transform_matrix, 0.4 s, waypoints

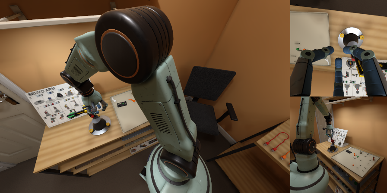R 448 87 1067, 0 -4 -100, 75 66 -3, 26, tips 0 -21 146, 18 10 147, -18 10 146. Base. Head -48 48. Camera 23 151 1553, 45 -50 -74, -74 -67 0
matrix: -0.663 0.749 0.000 0.448 0.748 0.662 -0.041 0.087 -0.030 -0.027 -0.999 1.067; gripper: 0.026; thumb: 0.000 -0.021 0.146; index: 0.018 0.010 0.147; middle: -0.018 0.010 0.146
base: 0.000 0.000 0.000
head: -0.839 0.839

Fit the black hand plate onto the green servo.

matrix: -0.938 0.346 0.008 0.492 0.345 0.938 -0.032 0.023 -0.019 -0.027 -0.999 0.999; middle: -0.018 0.010 0.147
